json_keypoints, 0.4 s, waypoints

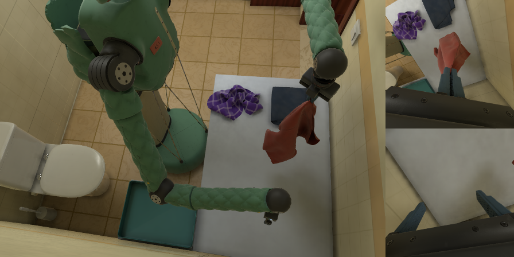R 762 -455 273, 0 0 -100, 0 100 0, 110. L 776 -97 601, 0 0 -100, 91 -42 0, 3. Base. Camera 645 -664 1547, -23 33 -92, 94 33 -11
{"right": {"points": [762.2, -454.8, 393.1, 762.0, -519.7, 273.0, 761.9, -389.7, 273.1]}, "left": {"points": [775.9, -97.9, 720.6, 787.1, -102.3, 600.6, 765.8, -92.4, 600.6]}, "base": [0.0, 0.0, 0.000]}

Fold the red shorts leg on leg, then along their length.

{"right": {"points": [756.7, -446.2, 404.0, 772.9, -506.0, 283.2, 758.2, -379.9, 285.5]}, "left": {"points": [776.1, -98.0, 723.6, 785.3, -101.9, 603.6, 767.6, -92.4, 603.7]}, "base": [0.0, -0.1, 0.000]}
